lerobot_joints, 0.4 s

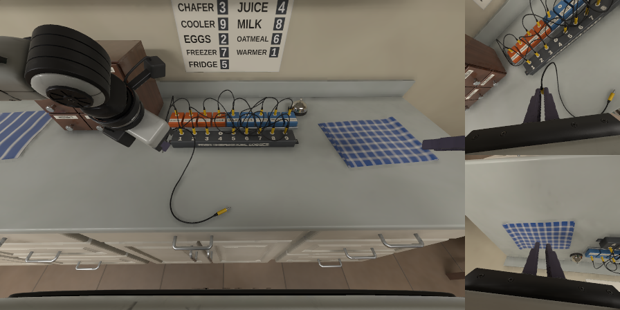R joints 91 108 -82 124 76 -61 29, 427 -504 154, 64 -11 -76, 16 99 0, 17. L joints 112 48 -100 130 79 -85 52, 443 183 142, 44 5 -90, -43 -86 -26, 8. Torso joints 401. Base. Head 0 50. Camera 147 0 451, 64 0 -77, 0 -100 0
{"right_j1.pos": 91.0, "right_j2.pos": 108.1, "right_j3.pos": -82.4, "right_j4.pos": 124.3, "right_j5.pos": 75.9, "right_j6.pos": -61.4, "right_j7.pos": 29.5, "right_grip.pos": 13, "left_j1.pos": 111.9, "left_j2.pos": 48.4, "left_j3.pos": -100.0, "left_j4.pos": 129.7, "left_j5.pos": 79.1, "left_j6.pos": -84.7, "left_j7.pos": 52.0, "left_grip.pos": 6, "t1.pos": 400.8, "forward.pos": 0.0, "left.pos": 0.0, "turn_left.pos": 0.0, "pan.pos": -0.1, "tilt.pos": 50.0}

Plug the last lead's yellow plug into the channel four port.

{"right_j1.pos": 91.0, "right_j2.pos": 108.1, "right_j3.pos": -82.3, "right_j4.pos": 124.3, "right_j5.pos": 76.0, "right_j6.pos": -61.4, "right_j7.pos": 29.3, "right_grip.pos": 13, "left_j1.pos": 108.4, "left_j2.pos": 32.5, "left_j3.pos": -98.7, "left_j4.pos": 124.9, "left_j5.pos": 67.3, "left_j6.pos": -82.5, "left_j7.pos": 78.3, "left_grip.pos": 0, "t1.pos": 400.0, "forward.pos": -0.1, "left.pos": 0.0, "turn_left.pos": 0.0, "pan.pos": 0.0, "tilt.pos": 50.0}
